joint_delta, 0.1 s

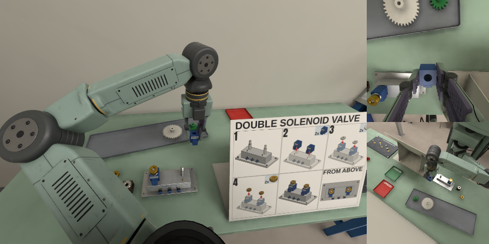R joints -60 108 60 120 60 104 -77, 576 -34 142, 2 -1 -100, 14 -99 1, 29. Torso joints 555. Base. Camera 241 1 474, 77 1 -64, 1 -100 0

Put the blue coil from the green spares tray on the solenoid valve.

R413507454576441491506494 B500500500
